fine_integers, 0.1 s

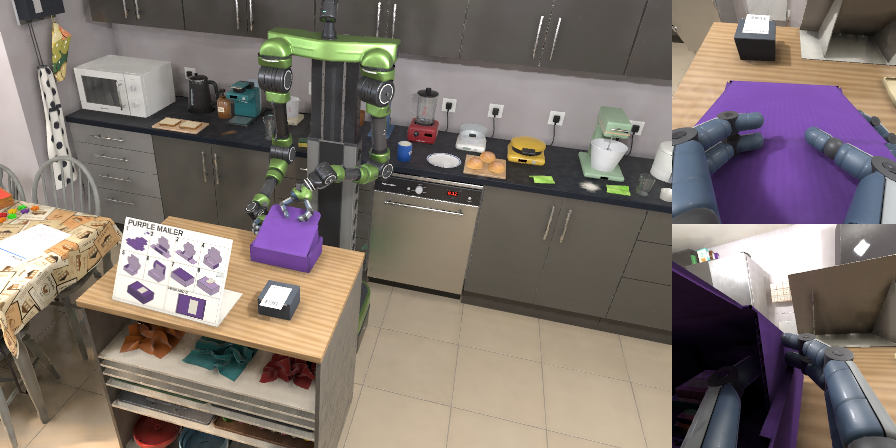R 517 -122 96, 96 20 19, 20 -98 -1, 0, tips 0 -10 145, 12 5 145, -12 7 145. L 482 3 155, 78 -5 -62, -7 -100 -1, 40, tips 0 29 130, 12 -28 131, -12 -27 130. Base. Camera 2192 637 1249, -82 -22 -52, -28 96 4
51705,-12168,9628,-18872,-1857,-22968,0,0,-1002,14474,1152,488,14522,-1151,668,14467,48158,285,15518,28015,-982,13619,3965,0,2921,12971,1152,-2766,13086,-1152,-2741,13010,0,0,0

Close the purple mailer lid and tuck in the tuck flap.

51780,-12178,9663,-18686,-1862,-23172,0,0,-79,14067,1152,-21,14313,-1152,100,14221,49177,283,14104,26925,-888,15453,4182,0,2901,12965,1152,-2791,13095,-1152,-3075,13320,-1,9,4
